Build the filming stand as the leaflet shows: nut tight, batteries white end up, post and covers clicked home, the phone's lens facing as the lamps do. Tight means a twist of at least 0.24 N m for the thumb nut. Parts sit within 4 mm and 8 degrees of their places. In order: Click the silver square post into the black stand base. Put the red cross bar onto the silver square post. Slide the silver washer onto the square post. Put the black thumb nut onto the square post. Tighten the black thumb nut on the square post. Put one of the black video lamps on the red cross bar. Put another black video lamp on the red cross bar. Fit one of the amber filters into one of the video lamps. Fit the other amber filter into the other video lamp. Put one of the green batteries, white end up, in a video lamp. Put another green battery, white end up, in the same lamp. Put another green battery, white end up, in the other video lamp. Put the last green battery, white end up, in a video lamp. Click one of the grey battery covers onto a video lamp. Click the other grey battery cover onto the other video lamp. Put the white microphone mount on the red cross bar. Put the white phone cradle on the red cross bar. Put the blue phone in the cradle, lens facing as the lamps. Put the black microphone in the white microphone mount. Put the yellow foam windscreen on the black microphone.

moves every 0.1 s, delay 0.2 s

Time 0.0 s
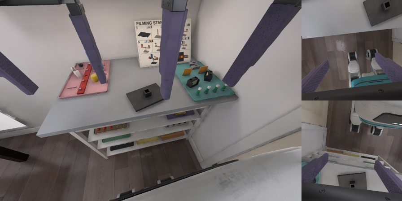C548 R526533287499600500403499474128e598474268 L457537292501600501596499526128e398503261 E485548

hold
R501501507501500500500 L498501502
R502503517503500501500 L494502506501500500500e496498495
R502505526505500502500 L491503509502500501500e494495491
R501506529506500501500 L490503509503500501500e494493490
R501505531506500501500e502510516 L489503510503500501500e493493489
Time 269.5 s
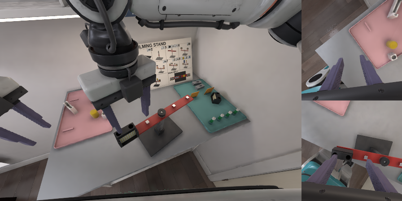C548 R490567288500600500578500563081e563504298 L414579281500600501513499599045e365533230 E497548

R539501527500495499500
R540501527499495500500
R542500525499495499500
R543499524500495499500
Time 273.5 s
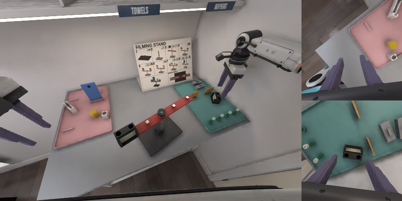C548 R608602359510599497523500597081e612534287 L414579281500600501512499599045e365533230 E497548

hold
hold
R500500500
hold
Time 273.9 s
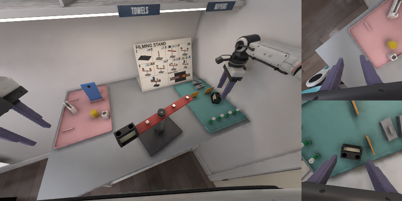C548 R609605360510599498523500597081e611535288 L414579281500600501512499599045e365533230 E497548

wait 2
R500501499
R500504499
R499506499
R499507499
R500506499
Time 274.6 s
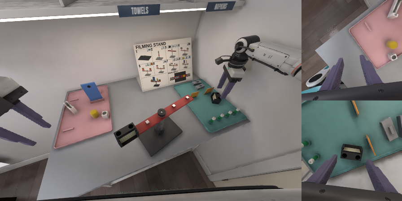C548 R609606360510599498523500597081e611536288 L414579281500600501512499599045e365533230 E497548

R500506499
R500506499
R500506499
R500505500
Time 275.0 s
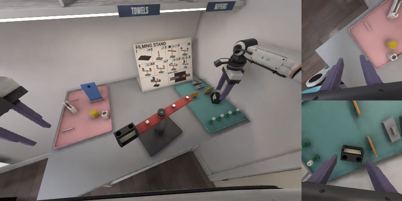C548 R609609359510599498523500597081e612537288 L414579281500600501512499599045e365533230 E497548

R500505500
R500505500
R500506500
R500506501
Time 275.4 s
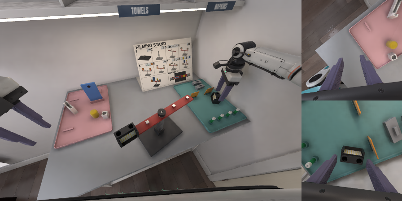C548 R609612359510599498523500597081e612538287 L414579281500600501512499599045e365533230 E497548

R500506500
R499506500
R500505500
R500505500
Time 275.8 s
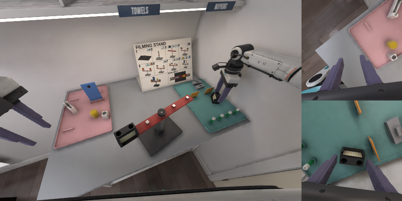C548 R609614359510599498523500597081e612539288 L414579281500600501512499599045e365533230 E497548

R500506500
R500506500
R500506500
R500505500
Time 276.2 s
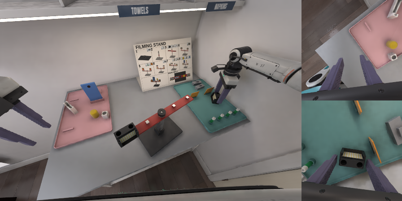C548 R609617359510599498523500597081e611540288 L414579281500600501512499599045e365533230 E497548

R500505500
R500506500
R500505500
hold
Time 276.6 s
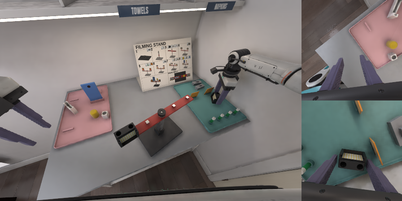C548 R609619359510599498523500597081e611541288 L414579281500600501512499599045e365533230 E497548

hold
hold
R500500500501500500460
R500500500501500500460
R500499500500500500460
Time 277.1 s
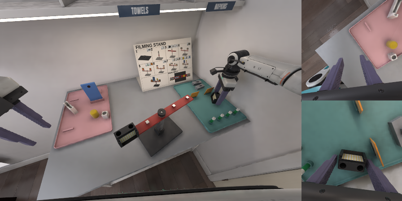C548 R609620359511599498523500597081e611542288 L414579281500600501512499599045e365533230 E497548

hold
R500500501500500501460
R500500500500500500490
R500500500500500500490
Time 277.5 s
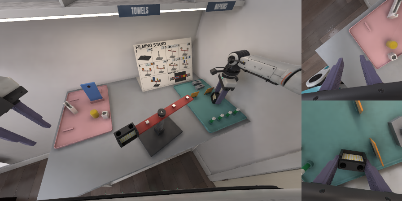C548 R609620359510599498523499597066e611542288 L414579281500600501512499599045e365533230 E497548

R500500500500500500490
hold
hold
hold
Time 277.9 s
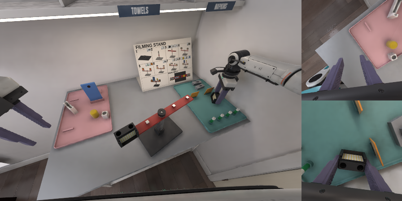C548 R609620359510599498523499597066e611542288 L414579281500600501512499599045e365533230 E497548

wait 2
R500493500
R500485500
R499479500
R499477499
R497477498
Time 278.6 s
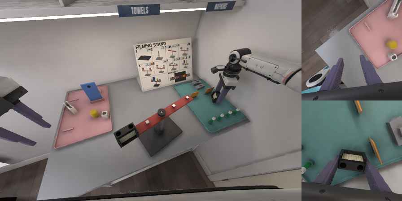C548 R609617359510599499523499597066e612540287 L414579281500600501512499599045e365533230 E497548

R494477497
R493480496
R493484497
R496491498
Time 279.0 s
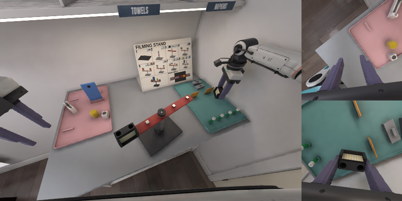C548 R607607358510599499523499597066e613536286 L414579281500600501512499599045e365533230 E497548

hold
hold
hold
hold
